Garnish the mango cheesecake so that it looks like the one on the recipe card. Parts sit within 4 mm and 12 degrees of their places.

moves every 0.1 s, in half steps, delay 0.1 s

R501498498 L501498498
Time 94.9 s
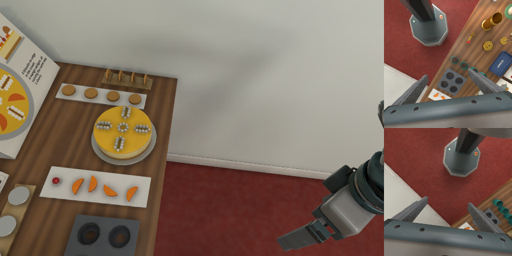C556 R574621277500600500418500443128e632592325 L491626237500600500418500443128e441595180

R501494498 L501494498
R501484498e500488500 L501484498e501488503
R503468499e500472500 L503466499e501470503
R504448498e500456500 L503448499e501454503
R504436498e498446499 L504436498e501444505
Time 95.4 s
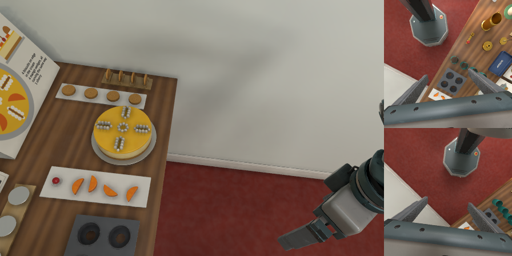C556 R574619277500600500418500443128e632590325 L490624237500600500418500443128e441593180

R504432498e498442499 L504432498e502442504
R501442498e497448501 L501440498e501448503
R501442498e497448501 L501442498e501448503
R501442498e497446501 L501442498e501446503
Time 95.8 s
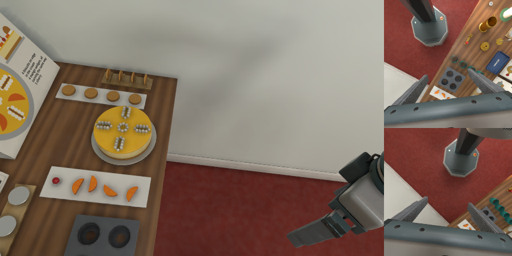C556 R574609277500600500418500443128e632579325 L491613237500600500418500443128e441583180

R501438498e500444500 L501438498e501442503
R502444497e500448500 L504442498e501446503
R504448498e500452500 L504446498e499450502
R503446499e499450502 L503444499e501448503
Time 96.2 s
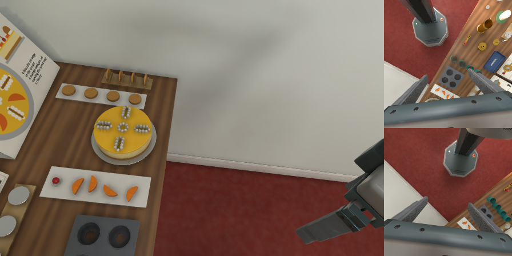C556 R574601277500600500418500443128e631572325 L490605237500600500418500443128e441576180

R503446499e499450502 L501446498e499448502
R501454498e501454503 L501454498e498452499
R501468498 L502470497
hold
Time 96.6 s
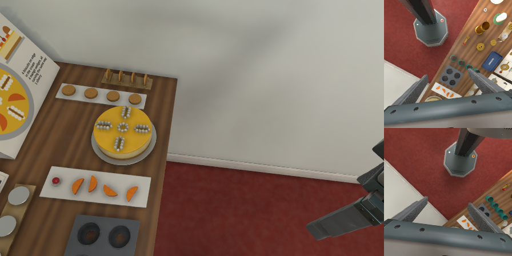C556 R574593277500600500418500443128e632564325 L490597237500600500418500443128e441567180

hold
R503496499
hold
L503496499
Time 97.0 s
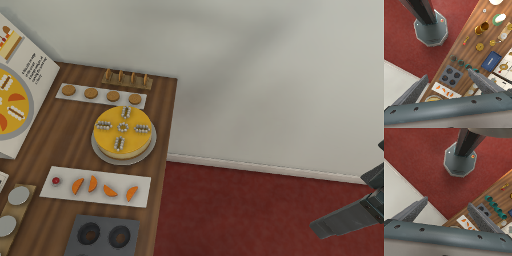C556 R574591277500600500418500443128e632562325 L490596237500600500418500443128e441565180

hold
hold
B503499504
B509496514
B517492526
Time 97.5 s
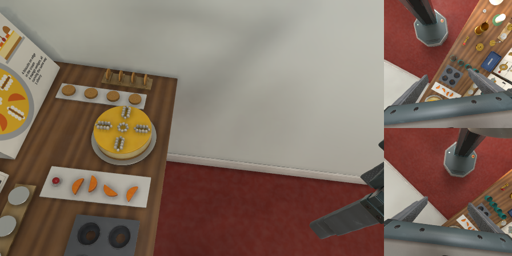C556 R573591278500600500418500442128e631562325 L490595237500600500419500442128e441565180

B524489537
B531487547
B538485557
B543482566
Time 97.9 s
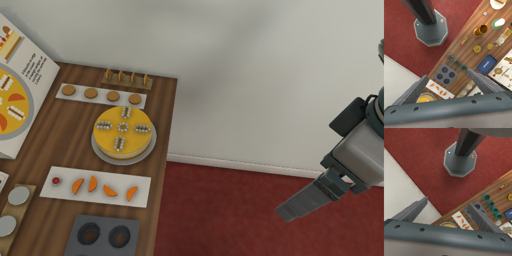C556 R558591285500600500426500433128e613562338 L480596235500600500426500433128e439565173

B547481572
B550480576
B553480579
B553480581
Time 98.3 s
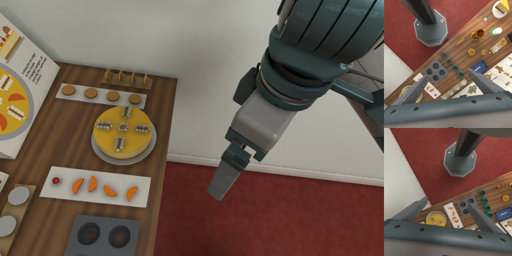C556 R525591295500600500444500417128e561562360 L461595228500600500444500417128e436565156

B553480580
B551480577
B548481573
B543483567
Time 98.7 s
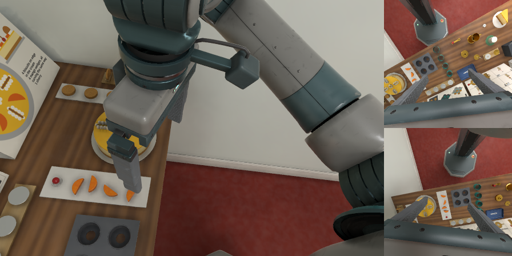C556 R492591296501600500464500407128e513562368 L445596216500600500465500406128e437565141

B538484559
B533486550
B526489540
B518492529
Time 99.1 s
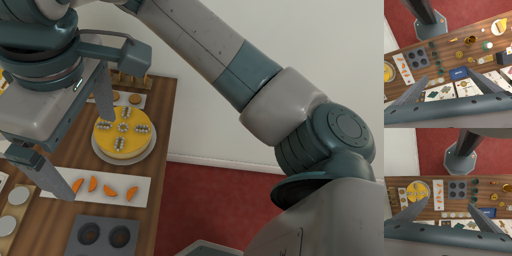C556 R472591293501600500478500402128e486562368 L437596207500600500478500402128e439565132

B510495517
hold
hold
hold
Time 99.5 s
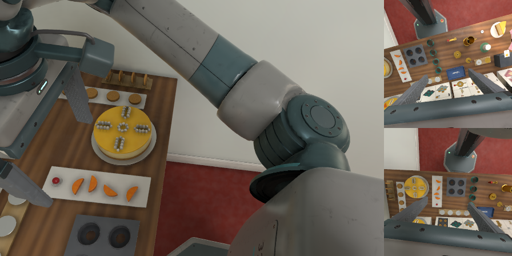C556 R466591292501600500482500402128e474562366 L435595204500600500482500402128e441565129

hold
hold
hold
hold
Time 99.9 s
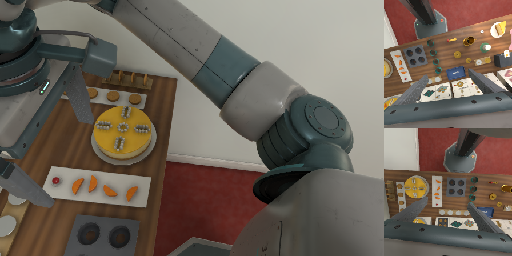C556 R466591292501600500482500402128e474562366 L435596205500600500482500402128e441565129

hold
R505498503500502500460e506496506
R504498509500504500460e514490512
R504498521500508500460e531478530
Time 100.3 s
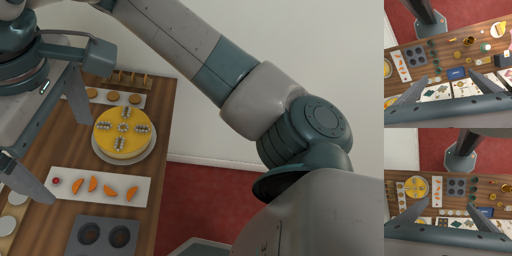C556 R467591292500600500482500402105e474562366 L436595204500600500482500402128e441565129

R506498538502514501460e548468544
R508498558501522503460e574458564
R510498575501526503468e595454576
R512498588501530503500e610456582
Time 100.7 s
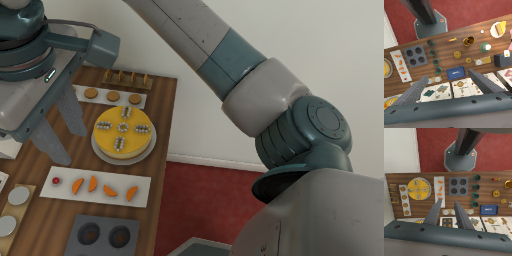C556 R467591298500600501474501403026e481557372 L435595204500600500482500402128e441565129

R511498597499530502500e617460577
R511498601501530503500e621466575
R510500603501530503500e620470565
R510500603501530503500e609490559
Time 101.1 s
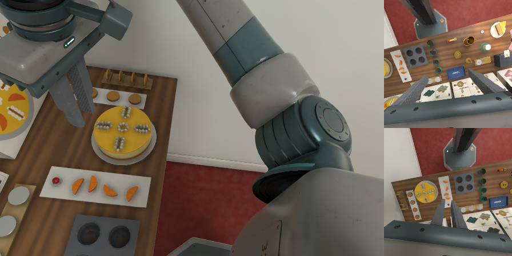C556 R468591312499600501459500409019e498550385 L436595205500600500482500402128e441565129

R511500604501530503500e597510552
R513500605501530503500e587524546
R512502607503532502500
R513500605503532502500
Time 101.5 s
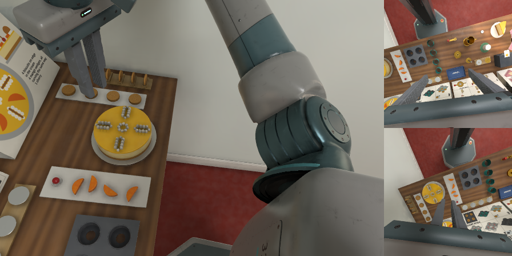C556 R469591329498600501445500417019e515550393 L436595205500600500482500402128e441565129

R513498605503532502500
R515502606503530502500
R514508608503530502500
R514528608503530502500
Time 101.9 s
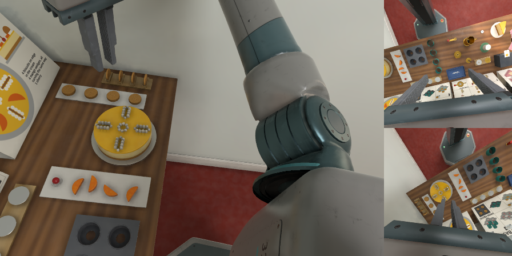C556 R471592347497600503430500428019e530557400 L436595205500600500482500402128e441565129

R515548606502530501500
R516570604502530501500
R520586602503532502500
R519598599503530502500
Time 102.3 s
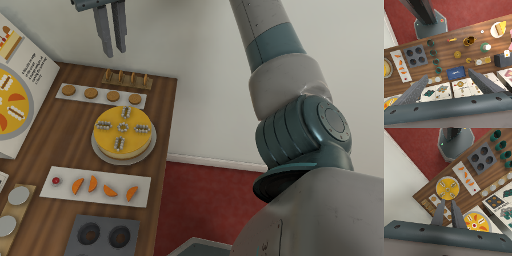C556 R473599362498600503421500439019e538563403 L436595205500600500482500402128e441565129

R518606596503530502500
R517606598503530502500
R516606600503532502500
R514604603503532502500
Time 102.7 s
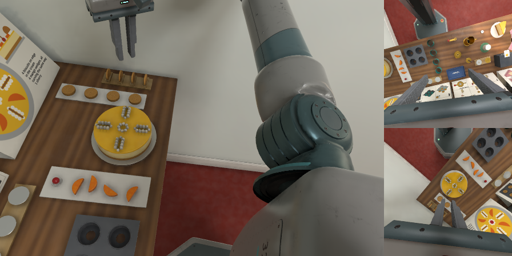C556 R475616377498600504412500453019e551571405 L436595205500600500482500402128e441565129

R514606603503530502500
R515608606504530500500
R518610605504530500500
R515610606506530501500
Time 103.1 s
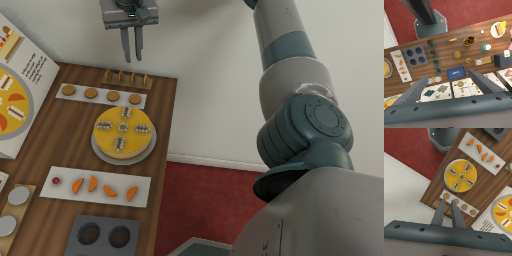C556 R477633393499600506405501468019e560575406 L436595205500600500482500402128e441565129

R512608607505530503500
R510608605505530503500
R510608605503532502500
R511608604503532502500
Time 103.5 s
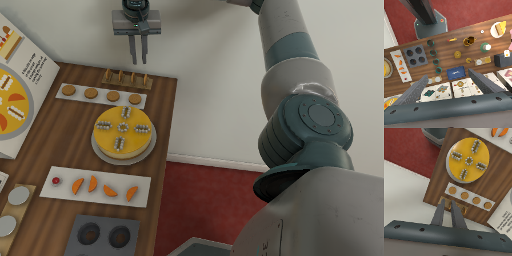C556 R479650410499600508401501484019e564578405 L436595205500600500482500402128e441565129

R512606599503530502500
R511606589504528500500
R507606576504526500500
R504600553503522502500
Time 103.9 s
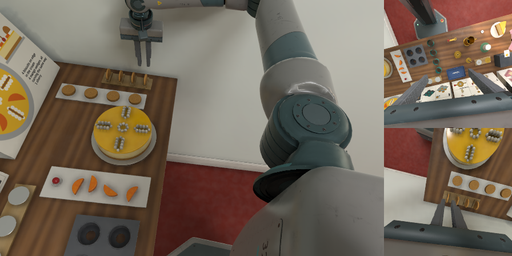C556 R481669427501600509400501501019e561581405 L436595205500600500482500402128e441565129

R502588533503516502500e464512502
R499564513
R500540504
R500520500
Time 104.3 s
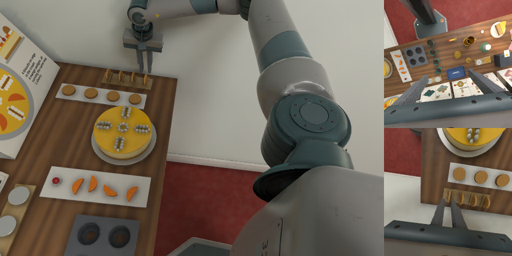C556 R481681431502599510400501508019e557582406 L436595205500600500482500402128e441565129

hold
hold
hold
hold
hold
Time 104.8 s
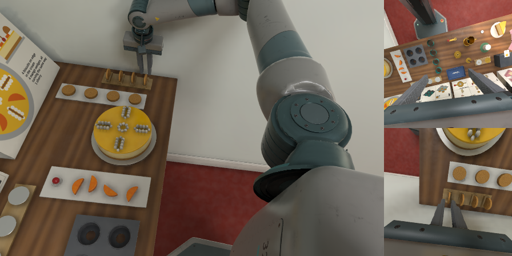C556 R480682431501599510400500508019e556582405 L436595205500600500482500402128e441565129

hold
R502496497
R503494495
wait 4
R498514499
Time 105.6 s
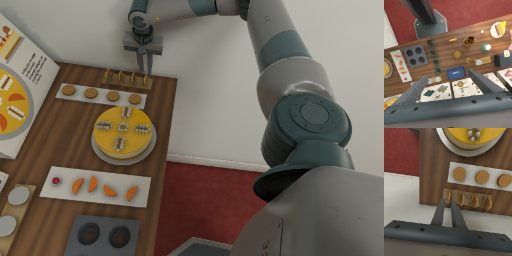C556 R481682431501599510400500508019e557582406 L436595205500600500482500402128e441565129

R497532498
R498548499
R500550500
R500540500
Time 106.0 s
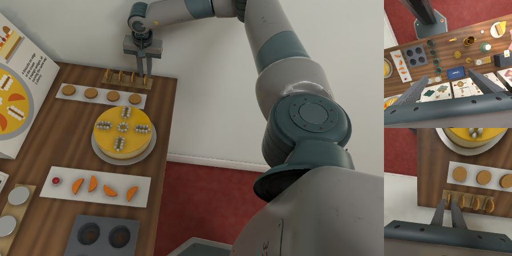C556 R480687431501599510400500508019e555583405 L436595205500600500482500402128e441565129

R502526497
hold
R504502498
hold
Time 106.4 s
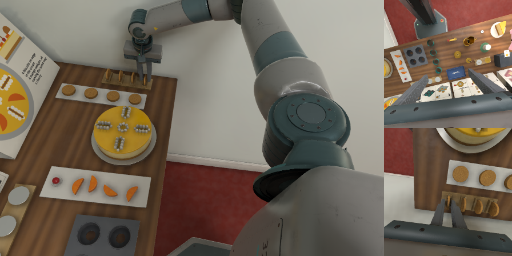C556 R480692431501599510400500508019e553585405 L436595205500600500482500402128e441565129

hold
R503498499500500500487
hold
hold
hold
